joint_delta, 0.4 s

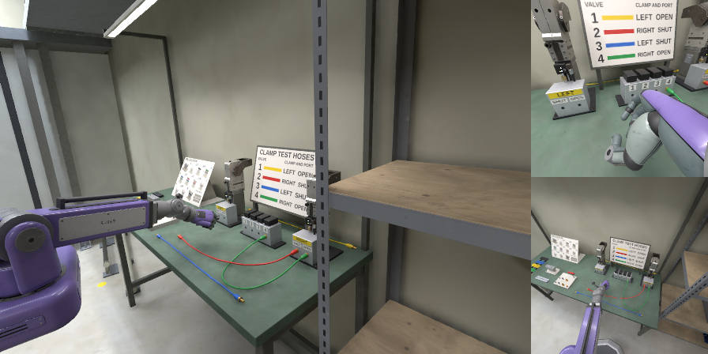R joints -27 78 7 -20 -26 78, 639 297 91, 28 58 -76, 91 -41 3, 11, tips 17 26 104, 17 69 105, 6 36 86, -9 31 79, -19 33 70. Torso joints 683. Base. Camera 223 -861 586, 53 82 -24, 83 -55 -6

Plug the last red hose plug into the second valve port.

R446500502598450289500t500500500i500500500m500500500r500500500l500500500 B500500500
